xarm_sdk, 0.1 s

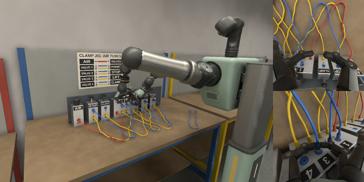R 633 264 96, 14 55 -82, -1 83 56, 6, tips 0 -14 128, 23 101 130, 0 10 130, -23 103 129. L 474 442 188, 9 0 -100, 1 100 0, 24, tips 0 22 129, 23 -103 129, 0 -20 131, -23 -102 130. Base. Camera -400 934 527, 80 -55 -25, -55 -83 4
right.set_servo_cartesian([633.2, 263.6, 96.4, 145.7, 6.9, 175.8])
right.set_gripper_position(41)
right.move_thumb(0.0, -14.2, 127.6)
right.move_index(23.0, 100.9, 130.1)
right.move_middle(0.0, 9.6, 130.0)
right.move_ring(-23.0, 103.4, 128.5)
left.set_servo_cartesian([473.7, 442.3, 187.9, 180.0, 5.2, 179.6])
left.set_gripper_position(160)
left.move_thumb(0.0, 21.6, 128.9)
left.move_index(23.0, -102.5, 128.8)
left.move_middle(0.0, -19.8, 131.0)
left.move_ring(-23.0, -102.1, 129.5)
base.move(0.0, 0.0, 0.0)

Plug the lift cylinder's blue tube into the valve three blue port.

right.set_servo_cartesian([636.2, 263.3, 96.4, 145.8, 6.8, 175.3])
right.set_gripper_position(0)
right.move_thumb(0.0, 2.2, 116.2)
right.move_index(23.0, 101.3, 129.5)
right.move_middle(0.0, -18.2, 108.1)
right.move_ring(-23.0, 103.6, 128.3)
left.set_servo_cartesian([474.2, 442.5, 187.5, 180.0, 5.1, 179.6])
left.set_gripper_position(162)
left.move_thumb(0.0, 22.3, 128.7)
left.move_index(23.0, -102.6, 128.7)
left.move_middle(0.0, -19.7, 131.0)
